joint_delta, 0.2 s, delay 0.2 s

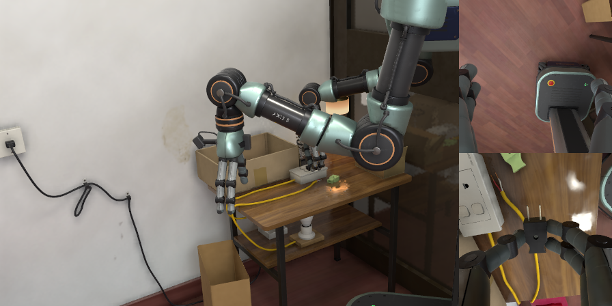R joints -9 22 86 22 -77 -130, 357 -377 94, 0 0 -100, -62 79 0, 19, tips 0 -18 145, 12 19 146, -12 18 146. L joints 6 0 109 0 -115 90, 433 237 281, 0 0 -100, 0 -100 0, 126, tips 0 75 145, 12 -74 147, -12 -74 147. Torso joints 674. Camera 101 1259 781, 29 -89 -36, -96 -28 -8

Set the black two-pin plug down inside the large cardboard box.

R596553477552423611486t500511495i500491497m500491497
